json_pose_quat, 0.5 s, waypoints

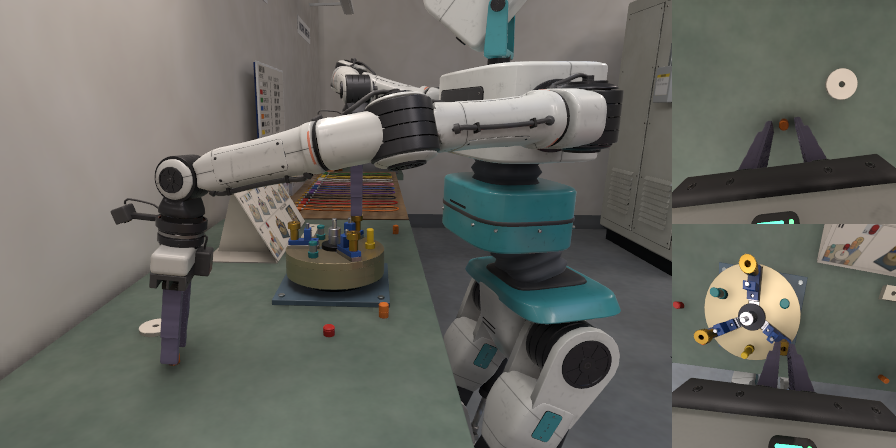R 328 -110 971, 1 0 -100, -22 -98 0, 14. L 670 227 847, 15 -1 -99, -4 -100 0, 40. Base. Camera 509 881 1192, -13 -96 -24, -99 14 -1
{"right": {"position": [0.328, -0.110, 0.971], "rotation": [0.001, 0.994, -0.109, 0.003], "gripper": 0.014}, "left": {"position": [0.670, 0.227, 0.847], "rotation": [0.001, 0.997, -0.021, 0.076], "gripper": 0.040}, "base": [0.000, 0.000, 0.000]}

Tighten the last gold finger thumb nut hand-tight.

{"right": {"position": [0.328, -0.110, 0.963], "rotation": [-0.001, 0.789, -0.614, 0.001]}, "left": {"position": [0.670, 0.227, 0.845]}, "base": [0.000, 0.000, 0.001]}
